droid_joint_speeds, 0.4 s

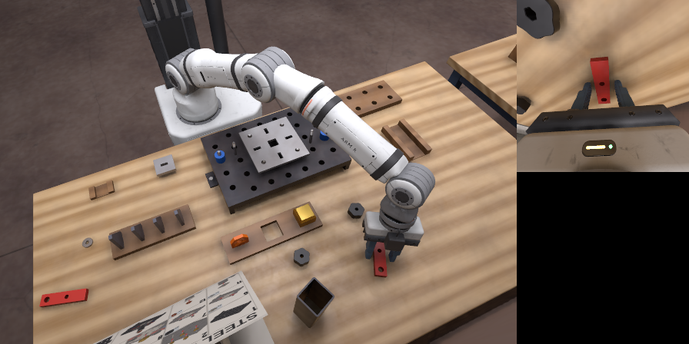R joints -23 58 47 -13 66 58, 782 250 794, 23 -13 -96, 51 86 0, 44. Torso joints 318. Base. Camera 909 -76 1522, -53 17 -83, 38 92 -5

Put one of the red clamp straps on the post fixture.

[0.00, 0.00, 0.00, 0.00, 0.00, 0.00, 0.99, 0.000, 0.000, 0.000, 0.000]
